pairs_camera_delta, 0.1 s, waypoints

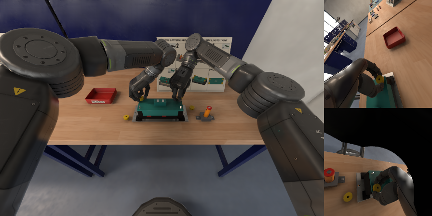R 87 -50 516, 0 70 72, -61 57 -56, 17, tips 14 30 124, 24 62 125, 5 63 125, -10 42 56, -22 42 51. L -100 -49 514, 0 70 71, 97 -17 18, 17, tips 16 -30 123, 24 -63 125, 6 -61 125, -10 -43 56, -22 -42 51. Base. Head 0 36. Camera 414, 0 -70 -71

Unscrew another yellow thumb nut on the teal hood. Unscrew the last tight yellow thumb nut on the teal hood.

R: position x=+1 y=-1 z=+0 rotation rx=-0.4 ry=-4.7 rz=-5.5 grip=-14 thumb thumb_x=+0 thumb_y=+18 thumb_z=-7 index index_x=-1 index_y=-10 index_z=-3 middle middle_x=+0 middle_y=-10 middle_z=-4 ring ring_x=-1 ring_y=+0 ring_z=+1 little little_x=+1 little_y=-1 little_z=+1 | L: position x=+1 y=+0 z=+0 rotation rx=+0.0 ry=-5.2 rz=-5.3 grip=-14 thumb thumb_x=+3 thumb_y=-18 thumb_z=-6 index index_x=-2 index_y=+10 index_z=-3 middle middle_x=+0 middle_y=+10 middle_z=-4 ring ring_x=+0 ring_y=+1 ring_z=+0 little little_x=+1 little_y=+0 little_z=+0 | base forward=+1 left=+1 turn_left=+0.0 | head pan=+0.6 tilt=-0.5
